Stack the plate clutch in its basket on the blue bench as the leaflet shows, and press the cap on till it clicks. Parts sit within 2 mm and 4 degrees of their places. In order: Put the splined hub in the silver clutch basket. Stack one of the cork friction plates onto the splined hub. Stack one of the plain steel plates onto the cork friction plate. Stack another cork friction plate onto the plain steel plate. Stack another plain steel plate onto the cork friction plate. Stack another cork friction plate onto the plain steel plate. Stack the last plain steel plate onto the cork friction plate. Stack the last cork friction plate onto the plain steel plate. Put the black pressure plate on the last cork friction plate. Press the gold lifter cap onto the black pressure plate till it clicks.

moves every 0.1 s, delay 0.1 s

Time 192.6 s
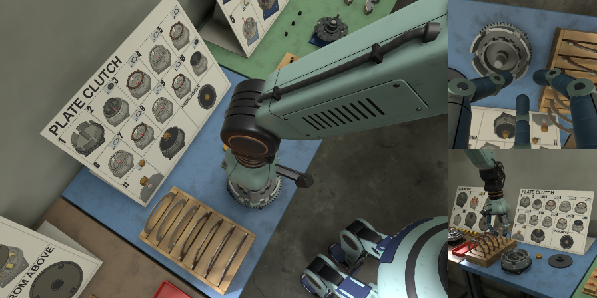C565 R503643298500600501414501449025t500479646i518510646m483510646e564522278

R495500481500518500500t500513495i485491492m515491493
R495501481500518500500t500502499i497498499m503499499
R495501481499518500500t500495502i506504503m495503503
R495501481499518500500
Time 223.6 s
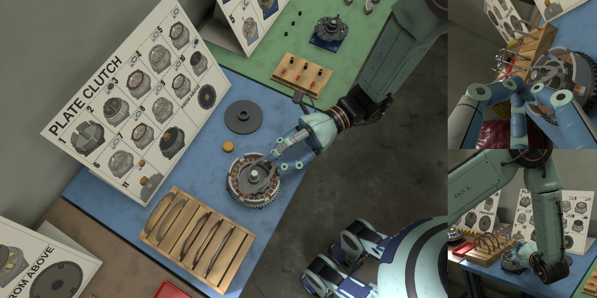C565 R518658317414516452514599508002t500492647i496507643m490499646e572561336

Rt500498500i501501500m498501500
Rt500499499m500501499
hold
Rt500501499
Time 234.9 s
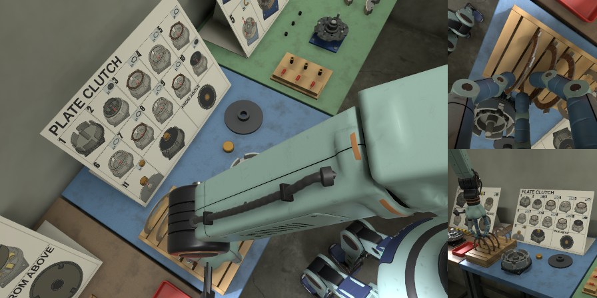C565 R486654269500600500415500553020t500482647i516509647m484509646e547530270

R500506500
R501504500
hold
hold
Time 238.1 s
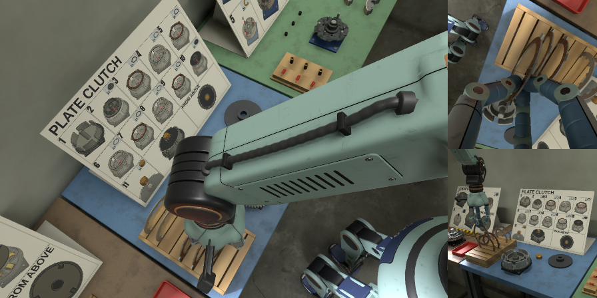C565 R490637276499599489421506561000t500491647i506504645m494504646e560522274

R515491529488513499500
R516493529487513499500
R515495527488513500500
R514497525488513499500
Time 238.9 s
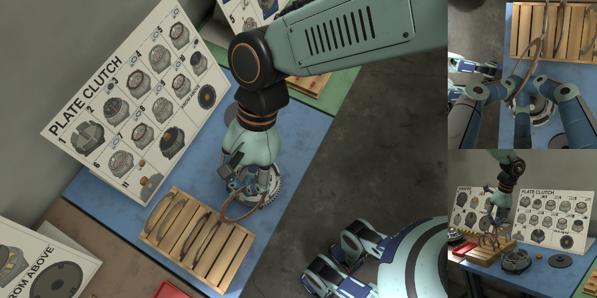C565 R502634295487589456450533580000t500491647i506504645m494504646e567523286

R508507512487513499500
R508507512487513500500
R508507512488513500500
R508507512488513500500t499515491i491489492m509488492
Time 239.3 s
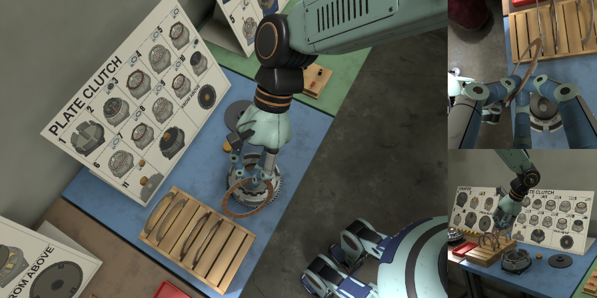C565 R505637300477579443466548581000t500491647i506504645m494504646e566526294

R508507511487513500500
R508507512488513500500
R508507512488513500500
R508507512487513500500
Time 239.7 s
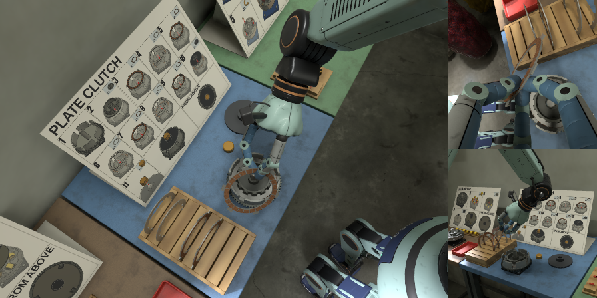C565 R509639305464567435481563575000t500490647i506504645m494503646e566530302

R508508511487513500500i492489493
R509508511488513499500
R509508510488513499500
R508507510488513500500
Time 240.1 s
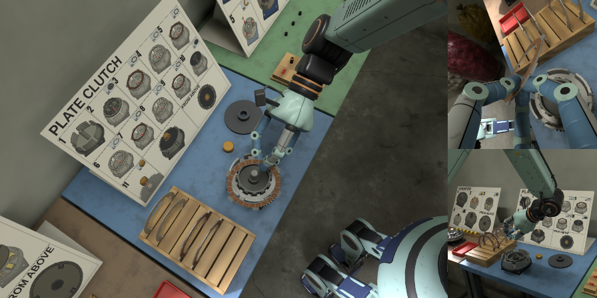C565 R512642309451554432495576564000t500490647i506504645m494503646e567535311

R508508510488513500500
R508507510487513500500
R508507510487513500500i493489494m508488493
R508508510488513500500
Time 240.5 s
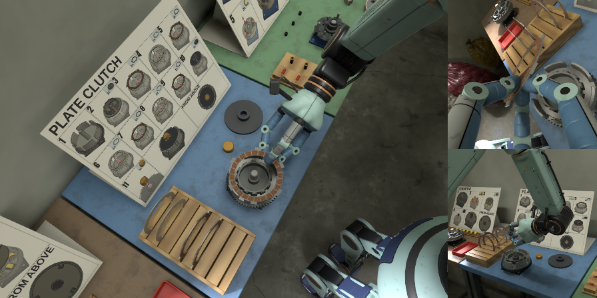C565 R515645314437541434506587548000t500490647i506503645m494503646e570541319

R507510509488513500500
R505513507488513500500
R503515504488513500500t499517491i493488493
R502518501488513500500
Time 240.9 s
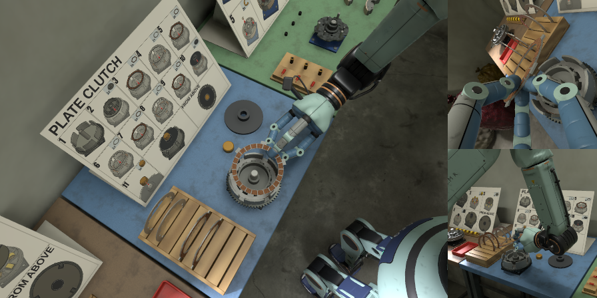C565 R517650317424529442513595530000t500490647i506503645m494503646e572549327

R502519500488512500500
R501517500490510500500
R500513500492508500500
R500509499494506500500
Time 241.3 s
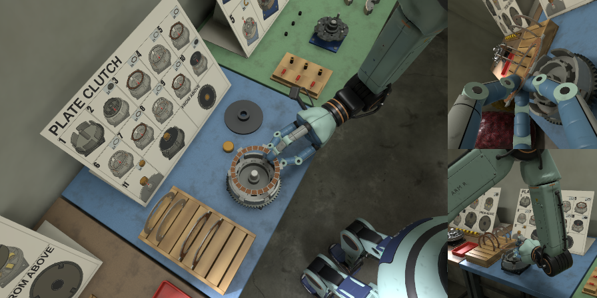C565 R518656317416521449516598514000t500490647i506503645m494503646e572557333

R501505500497504499500
R501502500
hold
hold
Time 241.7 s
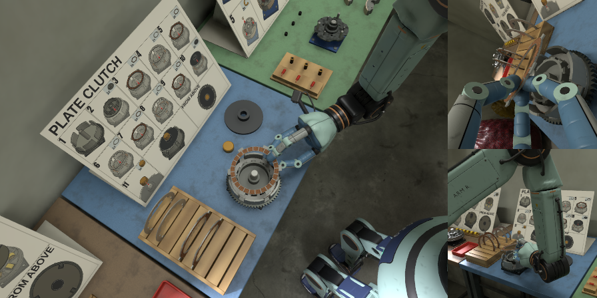C565 R518658317414519452517598509000t500490647i506503645m494503646e572560335

R500501500
R500503499501500499500
R499505499502501498500t499517490i494489494m508489493
R499506499502501498500t499517490
R500508498502501497500t499517490
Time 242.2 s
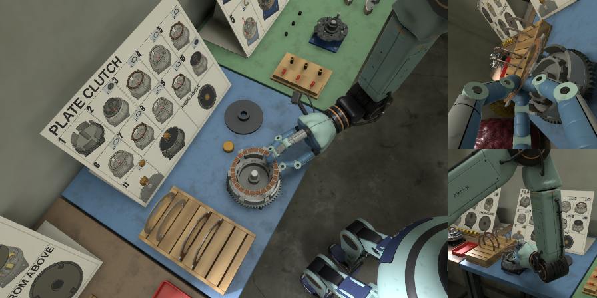C565 R518660317414522454519598511000t500490647i506503645m494503646e571560335

R500509498503501497500t499517490
R499508499502501498500t499517490
R500508499t499517490
R500508500t499517490
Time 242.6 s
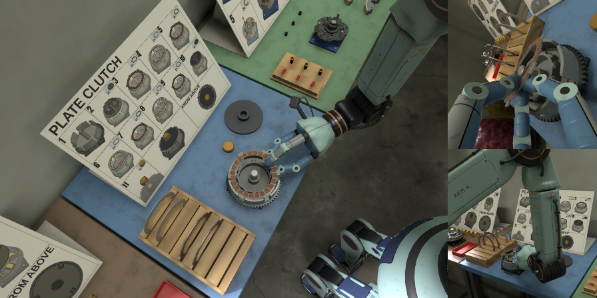C565 R517664316414526455523597513000t500490647i506503645m494503646e571562335

R500506500t499518490
R500504500t499517490
R499503500t499517490
R499502500t499517490
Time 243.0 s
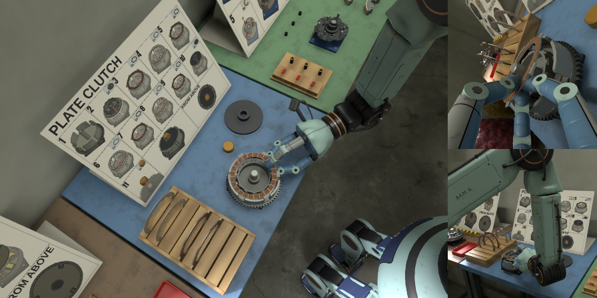C565 R518666316414526455522597513000t500490647i506503645m494503646e570564336

Rt499518490
Rt499518490m508490494
Rt499518490
Rt499518490
R500500500t498518490
Rt498518490i495490495
R500500500t498518490
Rt498518490
Rt500516492i486494491m514493490
hold
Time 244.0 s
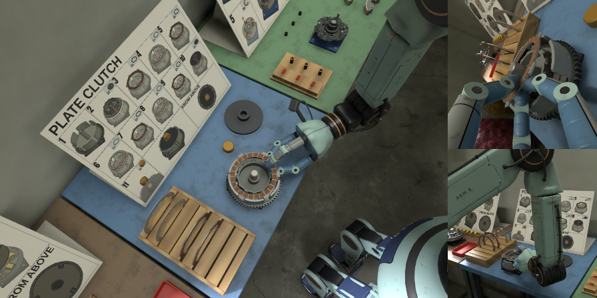C565 R518666316414526455523597513000t500489647i507502645m494502646e570564336

hold
R501499500
R502499501
hold
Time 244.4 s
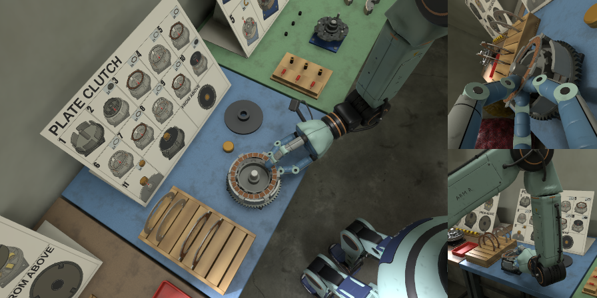C565 R518666316414526455523597513000t500491647i506504645m495504645e571563336

hold
Rt500511494i490494494m511493493
Rt500504498i497498498m504498498
R500500500t500499500i501500500m499500500
Rt500497500i503501500m497501500
Ri501500500m497501500
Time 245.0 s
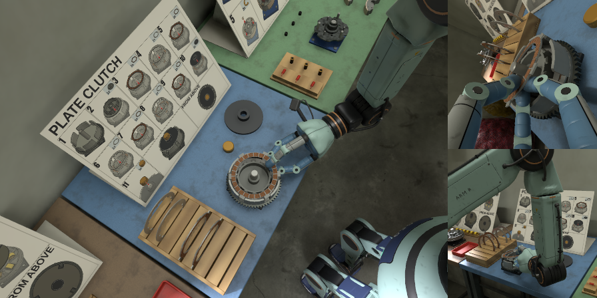C565 R518666317414526455523597513002t500489648i507505645m493504646e571563336

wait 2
Rm499501500
Rm499502500
hold
R499500500
R499499499
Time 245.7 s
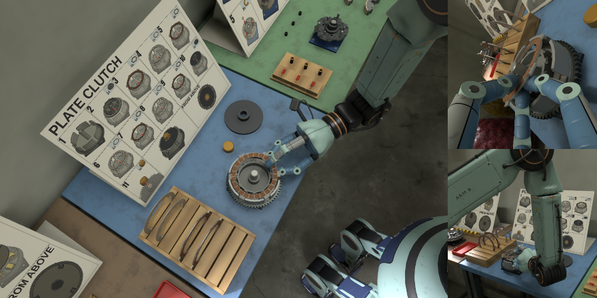C565 R518666317414526455523597513005t500487647i508505645m492505645e571563336

hold
R499500499
hold
R499500500
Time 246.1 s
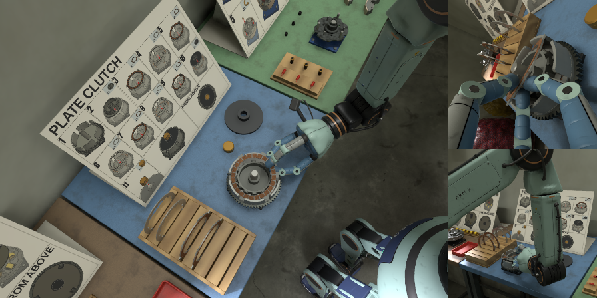C565 R518666316414526455523597513006t500487647i508505645m491506645e570563336

Rm499501501
R499500499
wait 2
Rm500501500
Rm501501500
R501500501
R502500502
